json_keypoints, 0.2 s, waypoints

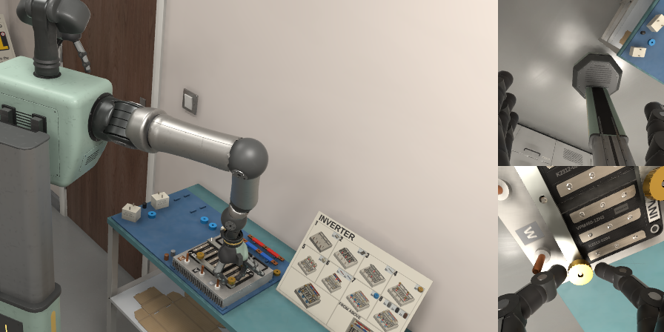R 201 -540 88, 6 -8 -100, 71 -70 10, 28, tips 0 -24 145, 23 95 136, 0 22 146, -23 95 135. L 438 209 547, 0 0 -100, 0 -100 0, 126, tips 0 76 145, 23 -74 147, 0 -74 147, -23 -74 147. Base. Camera -1084 -878 1239, 84 22 -49, 33 -93 14
{"right": {"points": [193.9, -530.9, 207.6, 184.6, -523.4, 85.9, 218.2, -556.7, 90.6], "thumb": [0.0, -23.7, 144.6], "index": [23.0, 95.3, 135.5], "middle": [0.0, 21.6, 146.2], "ring": [-23.0, 95.3, 135.4]}, "left": {"points": [437.9, 208.5, 666.9, 437.7, 135.6, 546.8, 437.6, 281.7, 547.0], "thumb": [0.0, 75.7, 144.9], "index": [23.0, -74.1, 146.5], "middle": [0.0, -74.1, 146.5], "ring": [-23.0, -74.1, 146.5]}, "base": [0.0, 0.0, 0.000]}

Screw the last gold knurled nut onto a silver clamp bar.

{"right": {"points": [194.9, -531.8, 217.6, 185.5, -524.2, 95.8, 219.4, -557.9, 100.6], "thumb": [0.0, -23.8, 144.5], "index": [23.0, 101.9, 129.3], "middle": [0.0, 21.6, 146.4], "ring": [-23.0, 99.2, 131.6]}, "left": {"points": [437.9, 208.6, 666.9, 437.8, 135.7, 546.8, 437.6, 281.8, 547.0]}, "base": [0.1, 0.0, 0.000]}
